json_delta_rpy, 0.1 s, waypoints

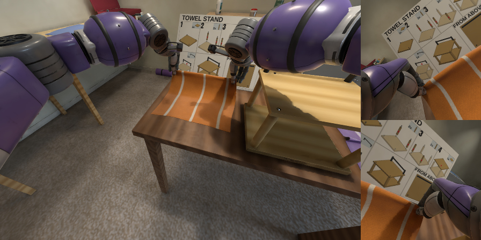R 763 -30 84, 18 -5 -98, 95 -25 18, 0, tips 13 38 125, 17 51 126, 4 49 125, -12 47 121. L 765 228 85, 17 0 -98, -98 1 -17, 0, tips 14 -37 125, 19 -51 126, 4 -50 125, -12 -47 122. Base. Head 18 45. Camera 219 25 347, 67 22 -71, 31 -95 0

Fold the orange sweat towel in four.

{"right": {"position": {"x": -40.6, "y": 0.3, "z": 18.0}, "rotation": {"roll": 0.4, "pitch": 0.7, "yaw": -1.1}, "thumb": {"thumb_x": 3.9, "thumb_y": 22.9, "thumb_z": -9.0}, "index": {"index_x": 2.2, "index_y": -14.2, "index_z": -5.3}, "middle": {"middle_x": 0.9, "middle_y": -5.9, "middle_z": -3.6}, "ring": {"ring_x": 0.0, "ring_y": -0.1, "ring_z": 0.0}}, "left": {"position": {"x": -41.4, "y": 1.8, "z": 18.1}, "rotation": {"roll": -0.1, "pitch": 0.8, "yaw": -0.1}, "thumb": {"thumb_x": 2.6, "thumb_y": -23.1, "thumb_z": -9.0}, "index": {"index_x": 0.1, "index_y": 15.0, "index_z": -6.0}, "middle": {"middle_x": 0.1, "middle_y": 5.1, "middle_z": -3.5}, "ring": {"ring_x": 0.0, "ring_y": -0.7, "ring_z": 0.0}}, "base": {"forward": -0.2, "left": 0.5, "turn_left": 0.0}, "head": {"pan": -0.7, "tilt": -0.2}}
